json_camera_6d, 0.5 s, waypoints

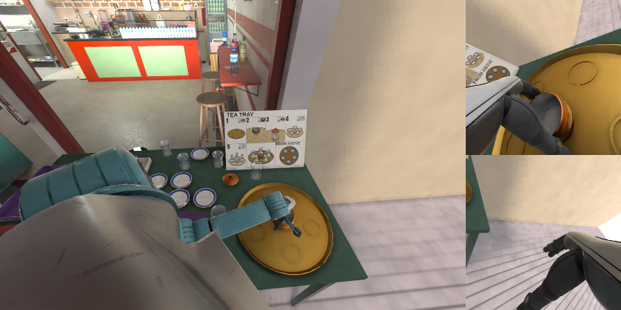R 446 401 245, 0 74 67, 79 -41 46, 96, tips 15 -12 123, 21 106 124, 4 106 125. L 199 246 681, 0 74 67, -63 52 -57, 96, tips 15 9 124, 21 -103 125, 4 -103 126. Base. Head 52 42. Camera 673, 0 -74 -67
{"right": {"position": [0.446, 0.401, 0.245], "rotation": [-0.616, -0.527, 0.585, 0.788, -0.412, 0.458], "gripper": 0.096, "thumb": [0.015, -0.012, 0.123], "index": [0.021, 0.106, 0.124], "middle": [0.004, 0.106, 0.125]}, "left": {"position": [0.199, 0.246, 0.681], "rotation": [0.774, 0.424, -0.470, -0.633, 0.519, -0.574], "gripper": 0.096, "thumb": [0.015, 0.009, 0.124], "index": [0.021, -0.103, 0.125], "middle": [0.004, -0.103, 0.126]}, "base": [0.000, 0.000, 0.000], "head": [0.908, 0.733]}

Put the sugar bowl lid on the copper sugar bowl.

{"right": {"position": [0.446, 0.401, 0.245], "rotation": [-0.616, -0.527, 0.585, 0.788, -0.412, 0.458], "gripper": 0.096, "thumb": [0.015, -0.012, 0.123], "index": [0.021, 0.106, 0.124], "middle": [0.004, 0.106, 0.125]}, "left": {"position": [0.199, 0.233, 0.670], "rotation": [0.774, 0.425, -0.470, -0.633, 0.519, -0.574], "gripper": 0.096, "thumb": [0.015, 0.011, 0.123], "index": [0.021, -0.104, 0.124], "middle": [0.004, -0.105, 0.125]}, "base": [0.000, 0.000, 0.000], "head": [0.907, 0.733]}
